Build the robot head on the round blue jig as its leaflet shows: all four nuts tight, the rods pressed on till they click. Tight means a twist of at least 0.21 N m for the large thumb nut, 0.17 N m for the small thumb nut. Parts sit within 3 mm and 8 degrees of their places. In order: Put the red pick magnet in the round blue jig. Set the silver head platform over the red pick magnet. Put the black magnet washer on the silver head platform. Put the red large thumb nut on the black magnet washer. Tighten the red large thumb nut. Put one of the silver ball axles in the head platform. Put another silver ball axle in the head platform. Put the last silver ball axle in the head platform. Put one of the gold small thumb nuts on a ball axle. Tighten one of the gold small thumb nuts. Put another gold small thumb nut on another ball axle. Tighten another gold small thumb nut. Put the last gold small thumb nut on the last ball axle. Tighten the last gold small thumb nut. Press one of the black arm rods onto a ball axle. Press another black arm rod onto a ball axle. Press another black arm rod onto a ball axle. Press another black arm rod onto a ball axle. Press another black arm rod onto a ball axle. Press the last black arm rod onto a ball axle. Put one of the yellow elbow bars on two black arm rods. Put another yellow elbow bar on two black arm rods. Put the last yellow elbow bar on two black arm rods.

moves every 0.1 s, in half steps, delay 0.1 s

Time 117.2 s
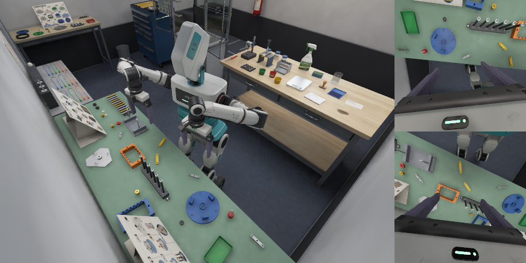C545 R423688462500600500581500442128e394645527 L498691407500600500418500558128e566653421

hold
R500494500 L500494500
R500480500e500482500 L500480500e500482500
R500464500e500464500 L500464500e500464500
R500456500e500456500 L500456500e500456500
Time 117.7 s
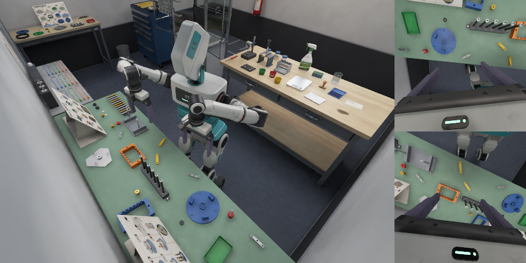C545 R423683462500600500581500442128e394641527 L498687407500600500418500558128e565649421

R500458500e500458500 L500458500e500458500
R500466500e497462500 L500468500e503462500
R500484500e497478500 L500484500
hold
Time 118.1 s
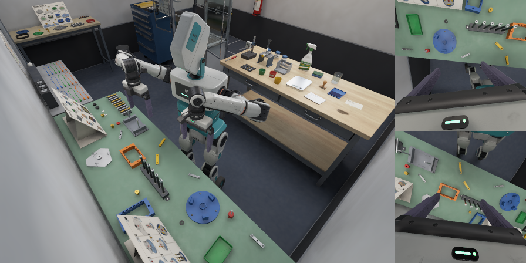C545 R423676462500600500581500442128e394633527 L498680407500600500418500558128e566641421

hold
hold
hold
L514516488500496500460e516500505
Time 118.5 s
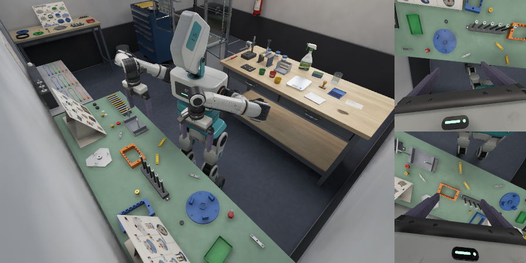C545 R423677462500600500581500442128e394633527 L498680407500600500418500558128e566642421

L528538471500492500460e531508505
L542558456500486500460
L549570446500480500500
L555578441500476500500
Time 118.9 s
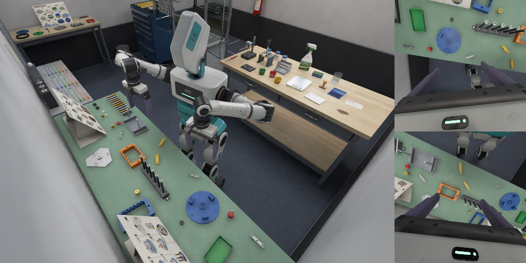C545 R423677462500600500581500442128e394634527 L506691398500600501413500549128e574647421

L557582438498474499500
L559584436498472499500
L559584436500470500460e540538507
L557582438499468502460e533532506
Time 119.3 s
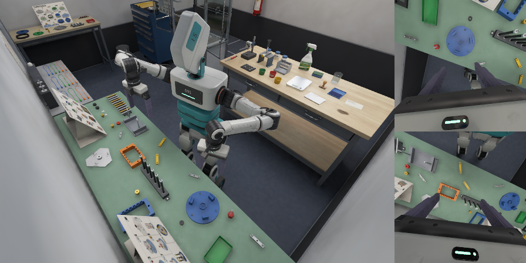C545 R423677462500600500581500442128e394633527 L519710385500600501404500529071e583656421

L557582438497468500473e525530506
L557584438498470499500e518532503
L557582438498470499500e513536499
L556582440497472500500e510530500
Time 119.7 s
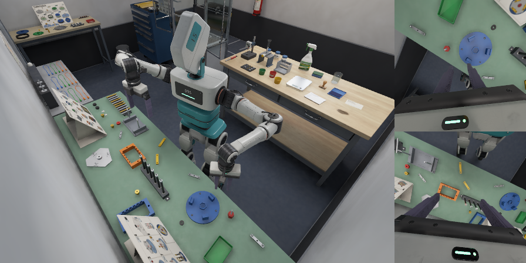C545 R423677462500600500581500442128e394633527 L532728371500600501400500506044e587664422

L553580444497476500500
L543570455498482499500
L530560465500486500500
L518546476499490502500
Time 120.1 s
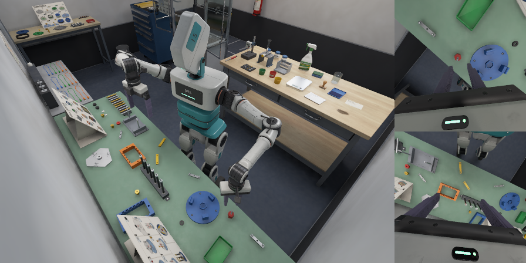C545 R423677462500600500581500442128e394634527 L542746360500600501401500490044e586669421

L509534487497494500500
L504518495
hold
hold
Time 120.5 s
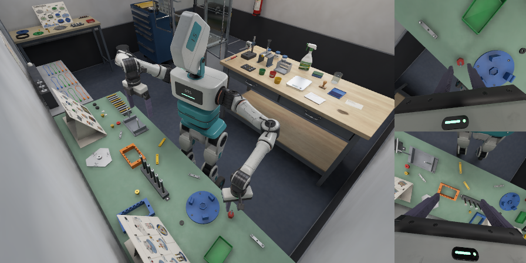C545 R423677462500600500581500442128e394634527 L543749359500600500401500488044e585670420

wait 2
L498522499
L498546499500498500500
L498564499500496500500
L498568499500496500500
